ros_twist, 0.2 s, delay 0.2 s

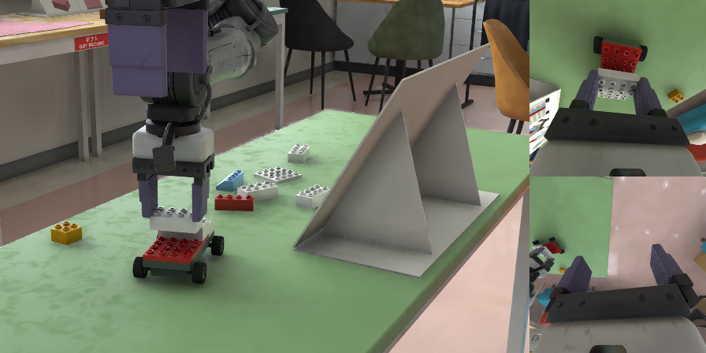R 401 -382 1045, 0 0 -100, 0 -100 0, 94. L 286 0 794, 0 0 -100, -100 -1 0, 57. Base. Camera 602 -986 1151, -19 94 -29, 98 20 2

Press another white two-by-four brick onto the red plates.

right_twist: {linear: {x: 0.000, y: 0.000, z: 0.000}, angular: {x: 0.00, y: 0.00, z: 0.00}}
right_gripper: {position: 0.094}
left_twist: {linear: {x: 0.001, y: 0.008, z: -0.020}, angular: {x: 0.00, y: 0.00, z: 0.00}}
left_gripper: {position: 0.047}
cmd_vel: {linear: {x: 0.000, y: 0.000}, angular: {z: 0.00}}
